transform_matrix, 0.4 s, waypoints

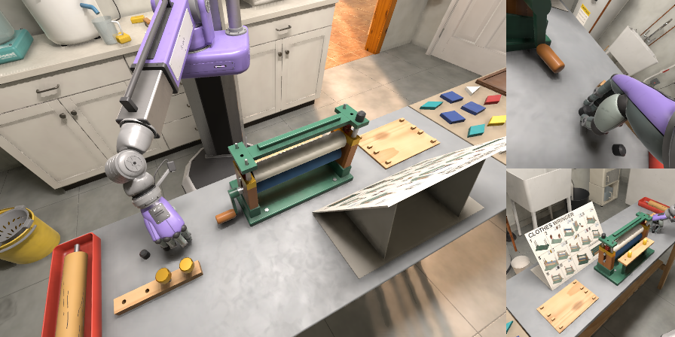R 728 18 21, 0 0 -100, 78 62 0, 14, tips 15 31 122, 24 63 123, 7 59 124, -8 31 78, -18 32 70. Base. Camera 991 240 586, -65 -4 -76, 2 100 -7
matrix: -0.624 0.781 0.004 0.728 0.781 0.624 0.001 0.018 -0.002 0.004 -1.000 0.021; gripper: 0.014; thumb: 0.015 0.031 0.122; index: 0.024 0.063 0.123; middle: 0.007 0.059 0.124; ring: -0.008 0.031 0.078; little: -0.018 0.032 0.070
base: 0.000 0.000 0.000

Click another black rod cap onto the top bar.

matrix: -0.624 0.781 0.004 0.728 0.781 0.624 0.001 0.018 -0.002 0.003 -1.000 0.022; gripper: 0.000; thumb: 0.017 0.047 0.117; index: 0.022 0.057 0.121; middle: 0.006 0.050 0.120; ring: -0.008 0.030 0.072; little: -0.016 0.031 0.064
base: 0.000 0.001 0.000
